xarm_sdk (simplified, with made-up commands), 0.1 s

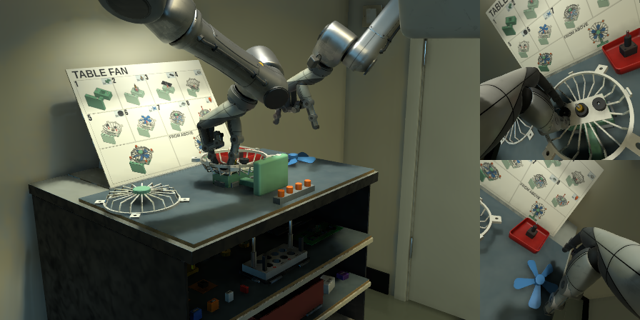R 662 -261 113, 0 0 -100, 99 13 0, 73, tips 9 -10 133, 16 112 134, 7 47 80, -11 44 71. L 625 9 65, 0 -2 -100, -92 -40 1, 13, tips 15 -29 134, 17 -68 136, 7 -48 69, -11 -46 61. Camera -245 675 346, 75 -62 -25, -64 -77 -2
right.set_servo_cartesian([662.5, -260.7, 112.6, 180.0, -0.2, 97.2])
right.set_gripper_position(599)
right.move_thumb(8.8, -9.9, 133.1)
right.move_index(15.9, 111.6, 134.3)
right.move_middle(6.8, 47.2, 80.2)
right.move_ring(-10.7, 43.6, 71.3)
left.set_servo_cartesian([624.8, 8.9, 64.5, 179.5, -1.0, -66.6])
left.set_gripper_position(104)
left.move_thumb(15.1, -29.4, 134.1)
left.move_index(17.0, -68.3, 135.5)
left.move_middle(6.9, -48.3, 69.1)
left.move_ring(-10.8, -45.6, 61.2)

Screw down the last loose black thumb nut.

right.set_servo_cartesian([662.6, -260.6, 112.5, 179.9, -0.2, 97.1])
right.set_gripper_position(604)
right.move_thumb(9.1, -10.4, 132.5)
right.move_index(15.9, 111.7, 134.3)
right.move_middle(7.0, 46.8, 79.8)
right.move_ring(-10.6, 43.6, 71.2)
left.set_servo_cartesian([624.0, 7.0, 63.5, 180.1, -0.2, -36.6])
left.set_gripper_position(121)
left.move_thumb(15.2, -28.2, 133.3)
left.move_index(16.0, -70.1, 135.6)
left.move_middle(6.8, -48.3, 69.1)
left.move_ring(-10.7, -45.6, 61.3)
